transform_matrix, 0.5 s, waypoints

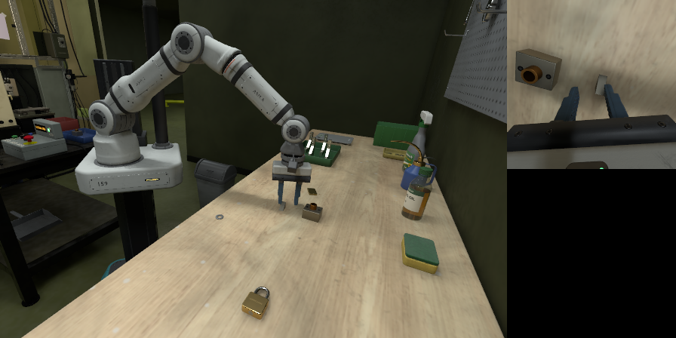R 432 520 31, 0 0 -100, -37 -93 0, 38. Camera 1048 187 409, -88 30 -38, 31 95 5
matrix: 0.928 -0.373 0.001 0.432 -0.373 -0.928 0.002 0.520 0.000 -0.002 -1.000 0.031; gripper: 0.038

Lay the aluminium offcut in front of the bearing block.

matrix: 0.773 -0.635 0.001 0.426 -0.635 -0.773 0.002 0.508 0.000 -0.002 -1.000 0.024
